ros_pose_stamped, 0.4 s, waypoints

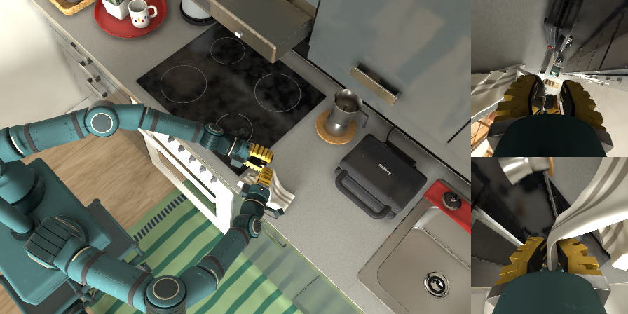R 657 -418 1006, 89 43 -14, -21 12 -97, 4. L 691 -389 1007, 40 -89 -20, 22 -12 97, 37. Camera 170 -710 2226, 34 30 -89, 71 -71 3
right_pose: {position: {x: 0.6575, y: -0.4178, z: 1.0057}, orientation: {x: -0.597, y: 0.463, z: -0.289, w: 0.589}}
right_gripper: {position: 0.0039}
left_pose: {position: {x: 0.6908, y: -0.3894, z: 1.0071}, orientation: {x: 0.744, y: 0.220, z: 0.086, w: 0.625}}
left_gripper: {position: 0.0372}

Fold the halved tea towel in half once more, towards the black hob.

right_pose: {position: {x: 0.6574, y: -0.4178, z: 1.0058}, orientation: {x: -0.597, y: 0.463, z: -0.289, w: 0.589}}
right_gripper: {position: 0.0059}
left_pose: {position: {x: 0.6937, y: -0.3903, z: 1.0169}, orientation: {x: 0.744, y: 0.221, z: 0.087, w: 0.625}}
left_gripper: {position: 0.0358}
